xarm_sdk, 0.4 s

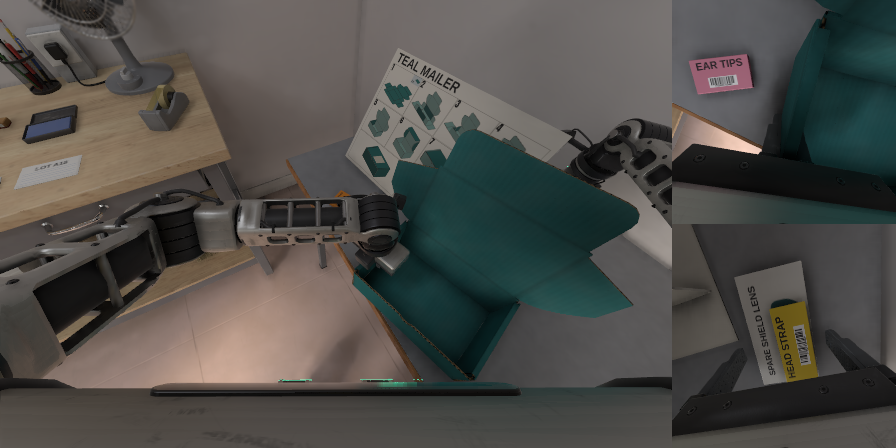R 506 -502 45, 17 11 -98, 51 -86 0, 110. L 351 -93 23, 16 -15 -98, -71 -70 -1, 9. Base. Head 0 56. Camera 111 0 522, 56 0 -83, 0 -100 0
right.set_servo_cartesian([505.8, -502.4, 44.9, -179.8, -11.7, 30.6])
right.set_gripper_position(850)
left.set_servo_cartesian([350.8, -92.6, 22.7, -179.6, -12.5, -45.7])
left.set_gripper_position(70)
base.move(0.0, 0.0, 0.0)
head.move(-0.1, 56.1)

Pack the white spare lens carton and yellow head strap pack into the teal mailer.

right.set_servo_cartesian([505.5, -502.2, 33.7, -179.8, -11.6, 30.6])
left.set_servo_cartesian([350.7, -92.6, 22.9, -179.8, -12.6, -45.7])
left.set_gripper_position(53)
